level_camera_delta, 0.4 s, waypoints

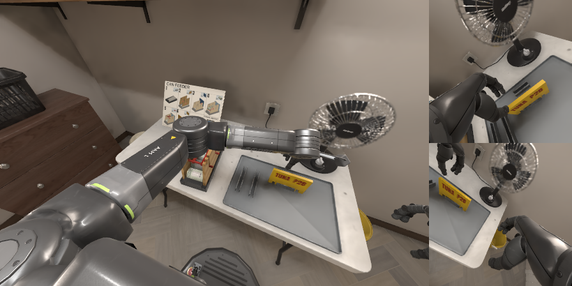R 470 413 86, 0 100 0, 41 0 91, 68, tips 15 5 125, 24 88 125, 7 88 126, -10 40 66, -22 39 60. L 292 473 346, -2 100 0, -49 -1 -87, 28, tips 15 -25 124, 24 -68 125, 6 -69 125, -10 -40 66, -21 -39 60. Base. Head 20 43. Camera 646, -1 71 70, 100 2 0

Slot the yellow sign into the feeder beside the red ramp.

R499499499500499500501t500499500i500500500m500500500r500501499l500500500 L536532485500501499501t500500500i500500500m500500500r500500499l501501500 B501500501
